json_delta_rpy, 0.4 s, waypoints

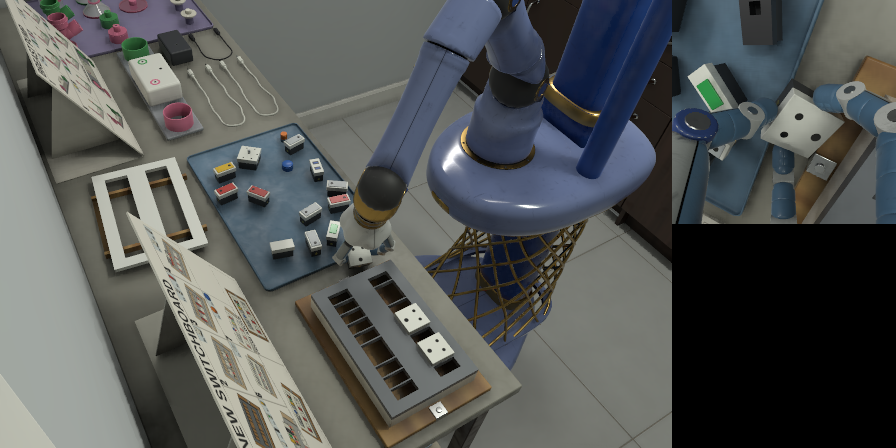R 455 73 49, -9 -32 -94, 18 93 -33, 36, tips 0 -14 146, 28 15 147, -28 16 146. Base. Camera 891 677 927, -36 -57 -74, -87 49 5

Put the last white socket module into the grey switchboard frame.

{"arm": {"position": {"x": -0.3, "y": 7.1, "z": 55.7}, "rotation": {"roll": 1.1, "pitch": 0.0, "yaw": -4.2}, "grip": 0.15, "thumb": {"thumb_x": 0.0, "thumb_y": 2.7, "thumb_z": -1.1}, "index": {"index_x": -7.3, "index_y": -3.6, "index_z": -2.0}, "middle": {"middle_x": 5.7, "middle_y": -2.0, "middle_z": -1.1}}}
